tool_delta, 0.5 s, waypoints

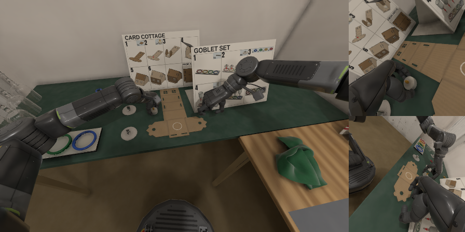R 155 414 355, 0 100 0, -99 0 -17, 27, tips 16 18 107, 16 77 107, 6 44 75, -10 40 66, -21 39 59. L -113 459 430, 0 100 0, -35 0 -94, 33, tips 15 -19 125, 24 -69 125, 6 -65 126, -10 -40 66, -21 -39 60. Base. Head 3 40. Camera 474, -1 77 64, 100 1 0

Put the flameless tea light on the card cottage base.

R500500500500500500499t500499500i500500500m500500500r500500499l500500500 L500500501500500500482t501485498i499508499m500504498r500500495l501500495 B500500500
